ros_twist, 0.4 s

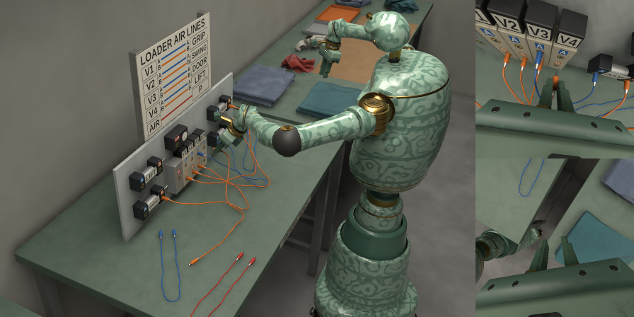R 400 -336 225, 15 15 -98, 71 -71 0, 26. L 588 310 145, 57 0 -82, 1 -100 1, 10. Base. Camera -201 1751 1234, 36 -74 -57, -89 -45 1

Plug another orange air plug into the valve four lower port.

right_twist: {linear: {x: 0.000, y: 0.000, z: 0.000}, angular: {x: 0.00, y: 0.00, z: 0.00}}
right_gripper: {position: 0.026}
left_twist: {linear: {x: 0.031, y: -0.005, z: -0.021}, angular: {x: 0.01, y: 0.01, z: -0.01}}
left_gripper: {position: 0.007}
cmd_vel: {linear: {x: 0.000, y: 0.000}, angular: {z: 0.000}}
